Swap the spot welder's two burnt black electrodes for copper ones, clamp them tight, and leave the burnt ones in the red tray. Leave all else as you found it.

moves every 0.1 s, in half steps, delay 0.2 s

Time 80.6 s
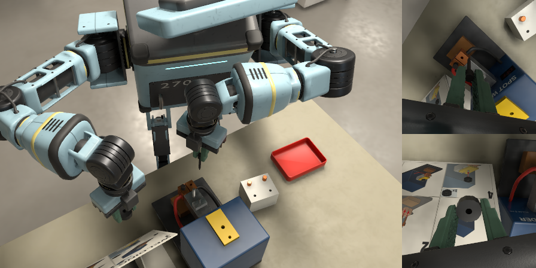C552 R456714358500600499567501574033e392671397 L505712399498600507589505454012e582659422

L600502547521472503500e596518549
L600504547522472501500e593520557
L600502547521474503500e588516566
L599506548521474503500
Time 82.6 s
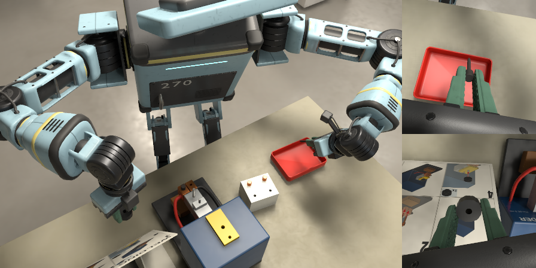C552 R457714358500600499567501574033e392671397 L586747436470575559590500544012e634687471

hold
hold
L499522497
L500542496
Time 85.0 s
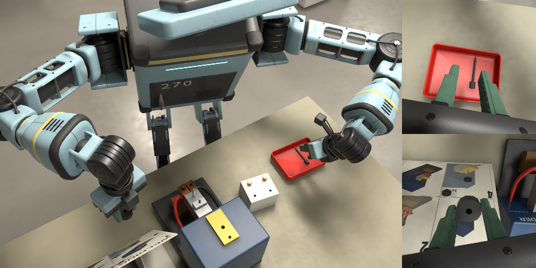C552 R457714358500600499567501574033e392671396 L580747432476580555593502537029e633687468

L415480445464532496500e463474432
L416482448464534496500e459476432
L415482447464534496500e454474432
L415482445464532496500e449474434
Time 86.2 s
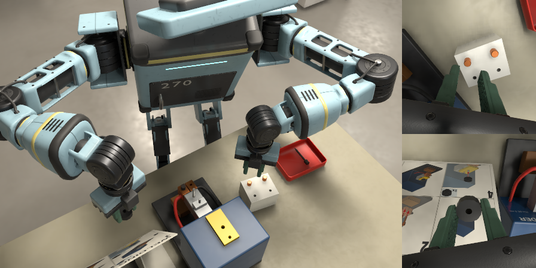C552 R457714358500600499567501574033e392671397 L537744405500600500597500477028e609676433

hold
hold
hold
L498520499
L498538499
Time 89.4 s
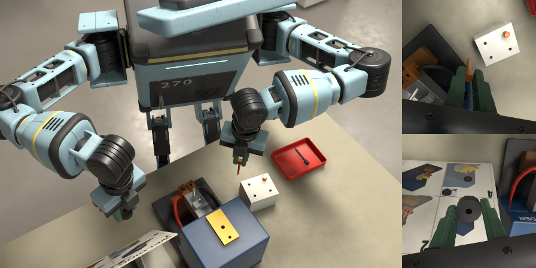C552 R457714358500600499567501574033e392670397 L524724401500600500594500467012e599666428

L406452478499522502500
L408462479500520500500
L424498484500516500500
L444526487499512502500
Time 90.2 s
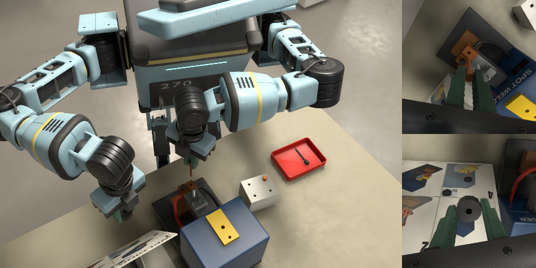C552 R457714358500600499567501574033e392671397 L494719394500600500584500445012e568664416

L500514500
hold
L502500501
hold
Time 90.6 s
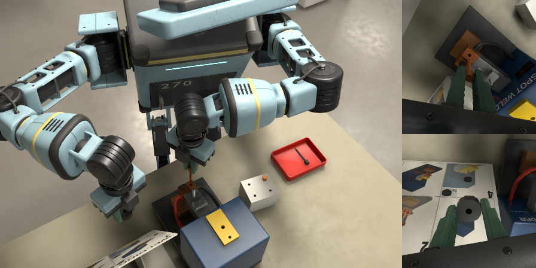C552 R457714358500600499567501574033e392671397 L494723394500600500584500445012e568666415

L500502500
L501506498
L501512498
L500514500
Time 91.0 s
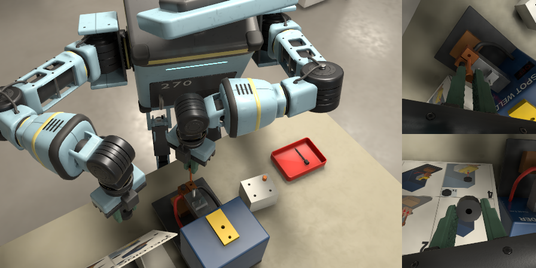C552 R457714358500600499567501574033e392671397 L494723395500600500584500445012e569666415

L500512500e498498499
L500512500
L500512500
L500514500
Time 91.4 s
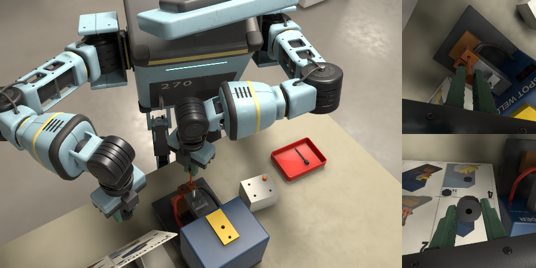C552 R457714358500600499567501574033e392671396 L494726394500600500584500445012e569667415

L500516500
L500522500
L500528500
L500534500
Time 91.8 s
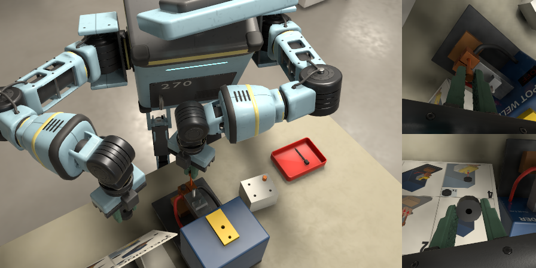C552 R457714358500600499567501574033e392671396 L494729394500600500584500445012e569668415

L498534499
L500532500
L500530500
L500524500
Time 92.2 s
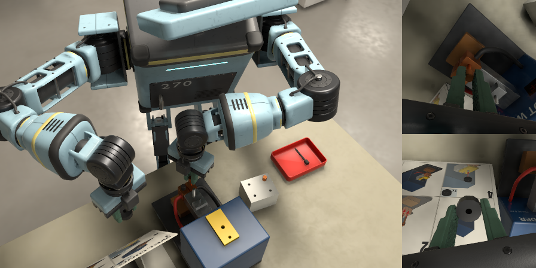C552 R457714358500600499567501574033e392671396 L494737394500600500584500445012e568673414

L500516500
L500508500
hold
hold
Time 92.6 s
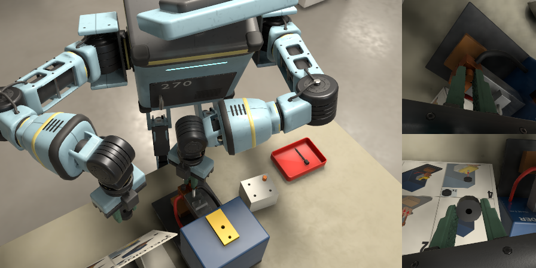C552 R457714358500600499567501574033e392671396 L494741394500600500584500445012e568675413

L500500500500500500514
hold
hold
hold
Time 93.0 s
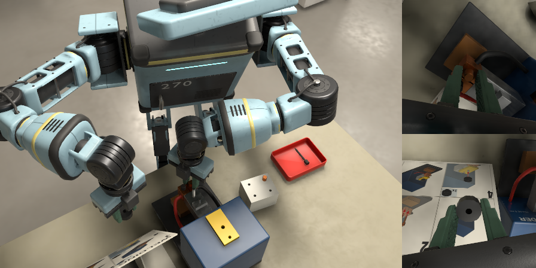C552 R457714358500600499567501574033e392671396 L494741394500600500584500445026e568675413

L500498500
L500488500
L496476498
L486480491
L479492488
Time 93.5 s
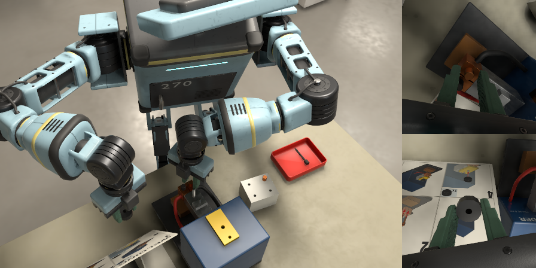C552 R457714358500600499567501574033e392671396 L494740394500600500584500445026e568675413

L478506485
L481514489
L490520493
L499518497
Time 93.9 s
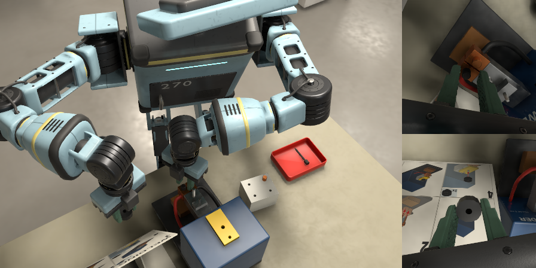C552 R456714358500600499567501574033e392671396 L489739391500600500584500445026e563675412

L500510500
hold
hold
L500500500500500500482
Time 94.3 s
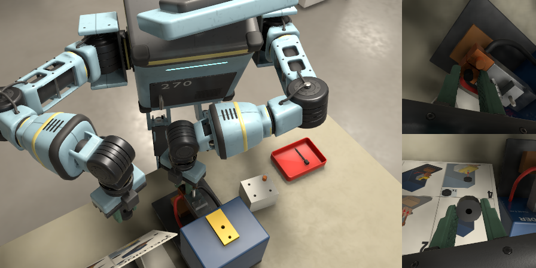C552 R457714358500600499567501574033e392671396 L489742391500600500584500445026e563676412

hold
hold
hold
hold
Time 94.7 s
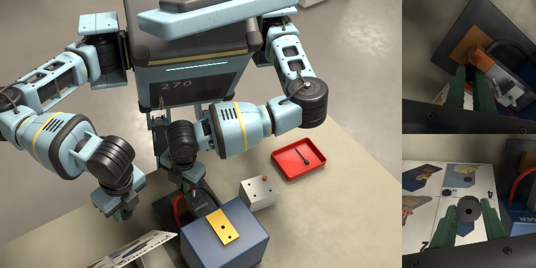C552 R457714358500600499567501574033e392671396 L489742391500600500584500445012e563676412

hold
L500482500
L500462500e500474504
L500454500
L500450500
L500438500
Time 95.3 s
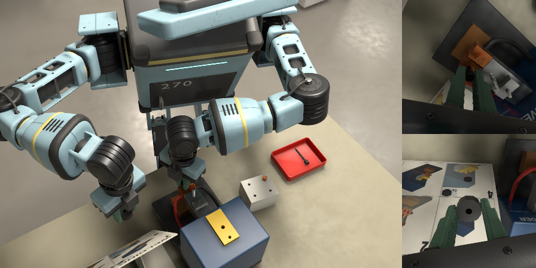C552 R457714358500600499567501574033e392671396 L489736391500600500584500445012e563674413

L504422502500498500500
L518414508503496499500
L538416518507492499500
L566448529513482501500e563474521
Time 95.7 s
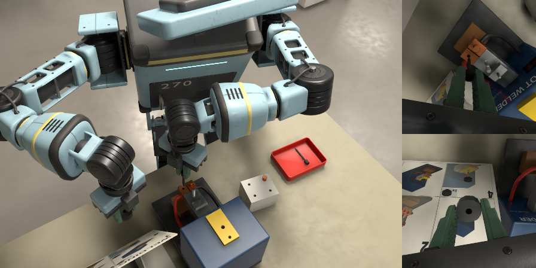C552 R456714358500600499567501574033e392671396 L490721392500600500584500446012e563667414

L588480539519474502500e588492524
L597496543521474503500e597506528
L599500544521474503500
L599504544522472501500
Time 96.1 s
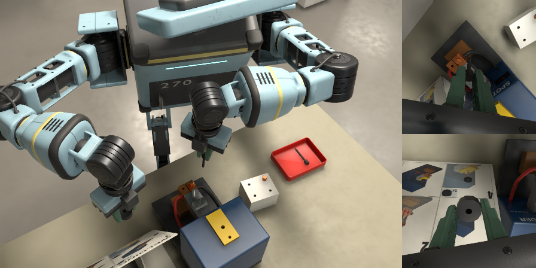C552 R457713358500600499567501574033e392671397 L505711398498599510591506459012e576661419

L597498543522472501500
L599500544521474503500e591518556
L600500545521474503500e590514567
L599504544522472501500e583520568
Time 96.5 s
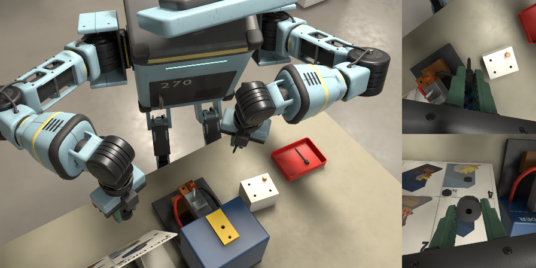C552 R456714358500600499567501574033e392671397 L527711408492597524597513480012e598665427

L595510542522472501500e576526569
L591526541523472502500e568532572
L586542538524472500500e557538567
L579556535526472497500e545538559
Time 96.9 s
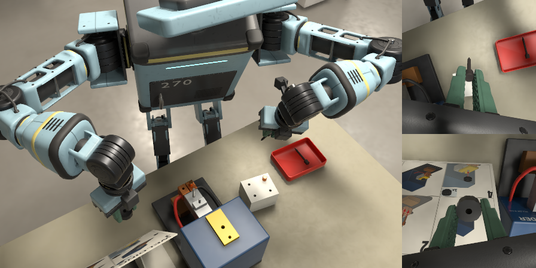C552 R457714358500600499567501574033e392670397 L548713417483592536599517503012e616669442

L569570532525474494500
L558582527525476494500
L548586525525478494500
L541576521520482494500
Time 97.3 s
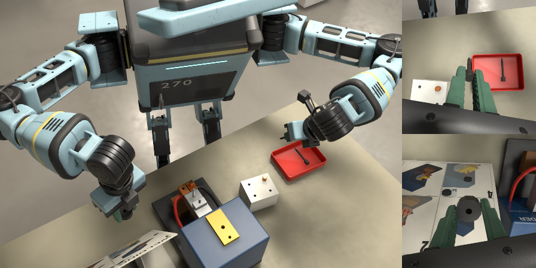C552 R457714358500600499567501574033e392671397 L565727425476584549596512527012e627678456

L535564519516484494500
L527548513512488497500
L520536509510492498500e503508508
L514528507505494498500
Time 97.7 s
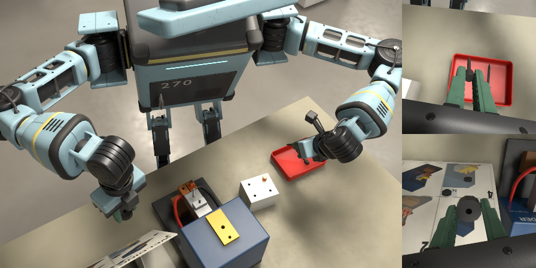C552 R457714358500600499567501574033e392671397 L574744430471576558591502542012e631688462

L511522505505494498500
L507512503
hold
hold
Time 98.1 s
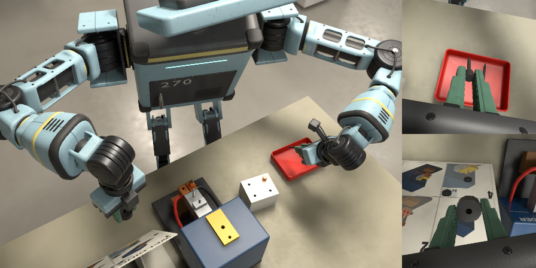C552 R457714358500600499567501574033e392670397 L576748431470574560589500545012e631689463

hold
L500522500
L500544500
L501548503
L502540501
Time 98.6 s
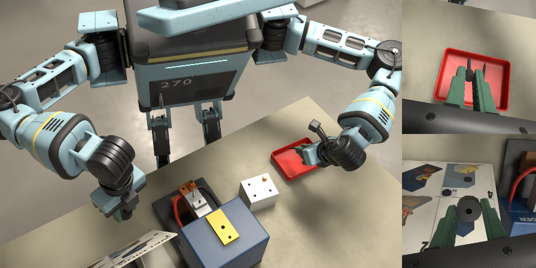C552 R457714358500600499567501574033e392670397 L577752431470574560589500545012e630691462

L502530501
L499522502
L499512502
hold
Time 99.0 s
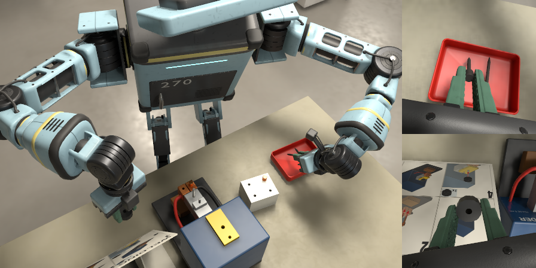C552 R457714358500600499567501574033e392670397 L577759431470574560589500545012e630693461

hold
L500500500500500500515
L500500500500500500512
hold
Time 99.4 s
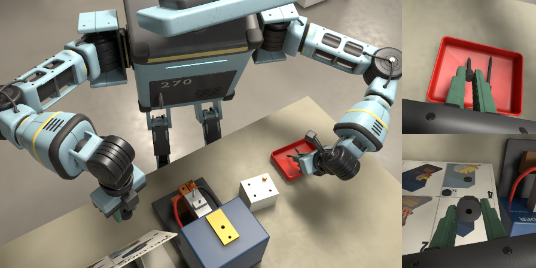C552 R457714358500600499567501574033e392670397 L577761431470574560589500545012e630694461

hold
L500496500
L500472500
L495446496498500499500e506474505
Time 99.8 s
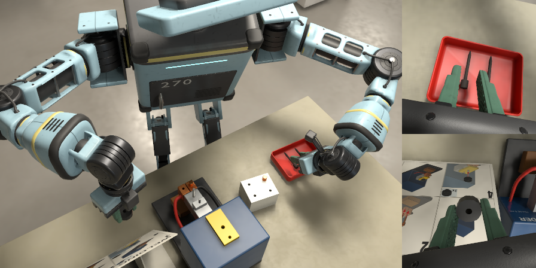C552 R457714358500600499567501574033e392670397 L577760431470574560589500545024e630694461

L481438484487500494504e503464499
L464440472475500486500
L446450455463500480500
L432468446457500478500
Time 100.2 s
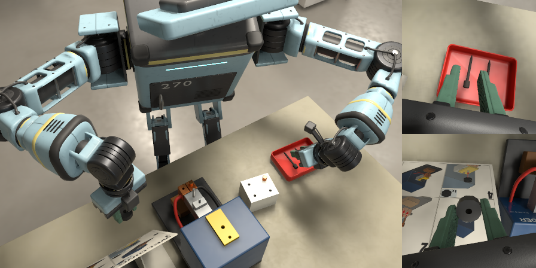C552 R457714358500600499567501574033e392671396 L574750429473579555589500545028e631690462

L426470441453500478500
L428472442451500477500e465458446
L436482448451500477500e461458446
L444496454457500480500
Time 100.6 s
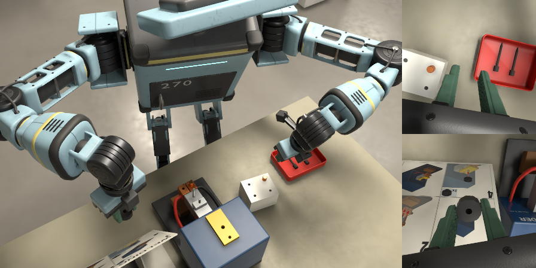C552 R457714358500600499567501574033e392671397 L559742417488596525589499545028e626682454

L463514470475500488500
L481526484491500496500
L494532495
L500528500
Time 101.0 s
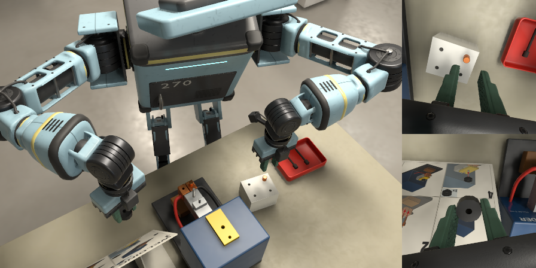C552 R456714358500600499567501574033e392671397 L549743408500600500589500545028e618677442

L502516501
L500504500
hold
hold
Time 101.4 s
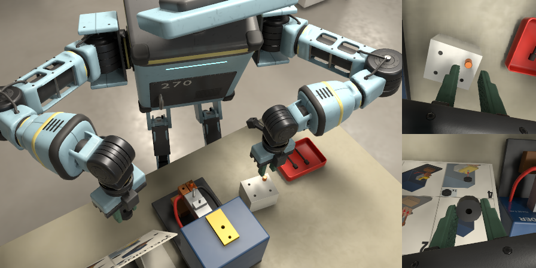C552 R457714358500600499567501574033e392671397 L549747408500600500589500545028e617679441

L500520500
L500540500
L500540500
L500530500
L500522500
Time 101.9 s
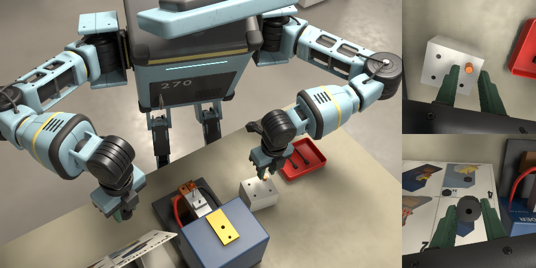C552 R457714358500600499567501574033e392671397 L549753408500600501589500545028e617682440

L500518500
L500510500
L500504500
hold
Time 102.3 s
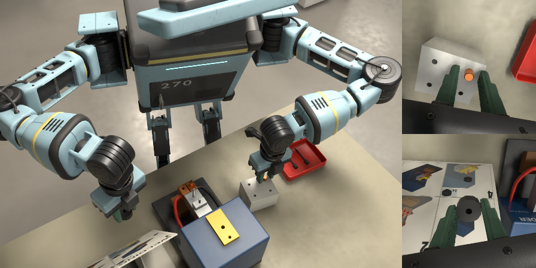C552 R457714358500600499567501574033e392671397 L549757408500600501589500545028e617684440

L500500500500500500480
hold
hold
hold
hold
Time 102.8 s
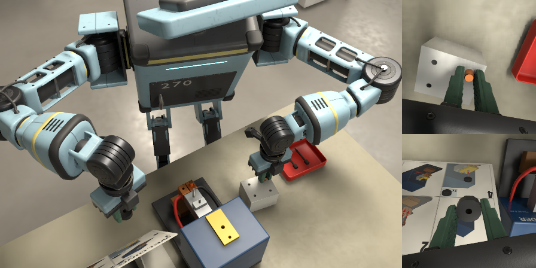C552 R457714358500600499567501574033e392671397 L549757408500600500589500545012e617685440

L500500500500500500495
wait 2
L500480500e499482502
L500460500
L500452500
L500450500
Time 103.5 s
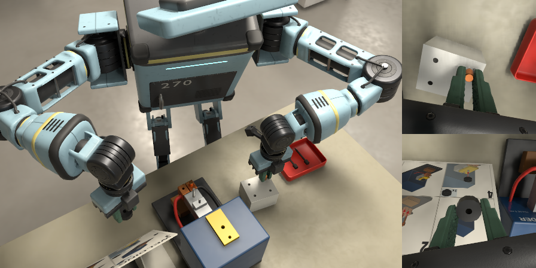C552 R457713358500600499567501574033e392670397 L549752408500600500589500545012e617681441

L497432496
L489418495500502500500
L465418490500516500500e474452481
L439426485500532500500
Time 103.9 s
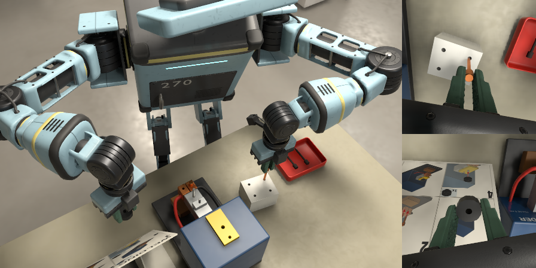C552 R457714358500600499567501574033e392671397 L548738408500600500590500545012e617675441

L419438480500544500500
L408448475500548500500
L404456473500550500500e414476442
L403456472500550500500e411474450
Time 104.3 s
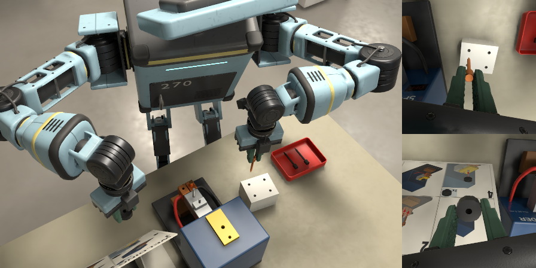C552 R457714358500600499567501574033e392671397 L534725404500600500598500520012e608668434

L403456472500550500500e408480455
L403462472499548502500e408486461
L402468469499548502500
L400478469497548501500
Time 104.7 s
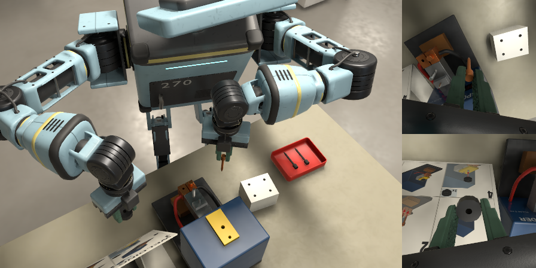C552 R457714358499600500567501574033e392671397 L512716398500600501598500482012e588663423

L413506475498544499500
L431528479500536500500
L460538486499518502500
L485538495
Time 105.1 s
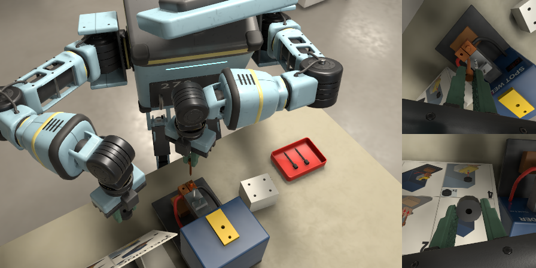C552 R456714358500600499567501574033e392671397 L492714392501600501586500450012e567663416

L498534499
L502528501500500500500
L502516501
hold
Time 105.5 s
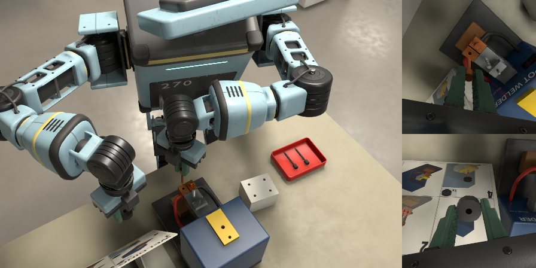C552 R457714358500600499567501574033e392671397 L488722391500600500584500446012e562669414

hold
L503506499
L503512499
L503516499
L500514500e502500501
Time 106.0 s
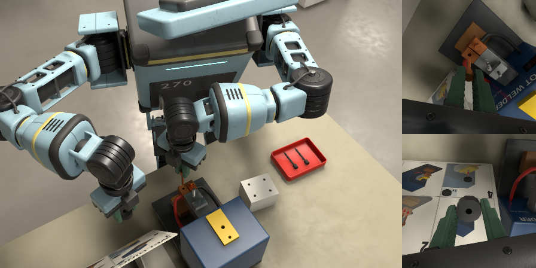C552 R457714358500600499567501574033e392671397 L489723391500600500584500446012e563669414

L500514500
L500514500
L502518501
L501514498
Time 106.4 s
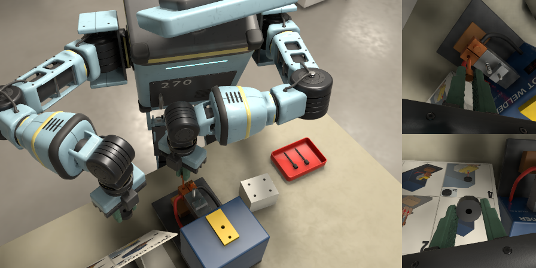C552 R457713358500600499567501574033e392670397 L489726391500600500584500446012e563670414

L501522498
L499530497
L501534498
L502534501
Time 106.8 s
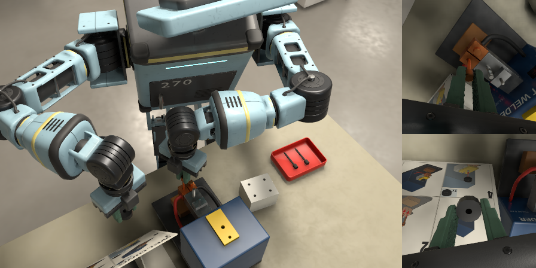C552 R457714358500600499567501574033e392671397 L489730391500600501584500446012e563673413

L502532501
L501530498
L501522498
L500516500
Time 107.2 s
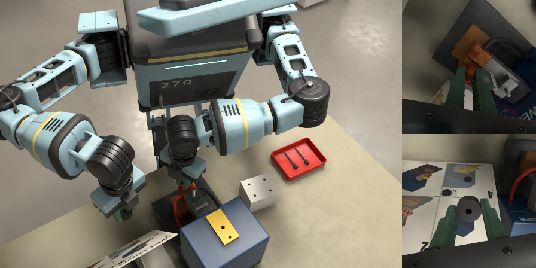C552 R457714358500600499567501574033e392671397 L489738391500600500584500446012e563677412

L500510500
hold
hold
L501500498500500500514
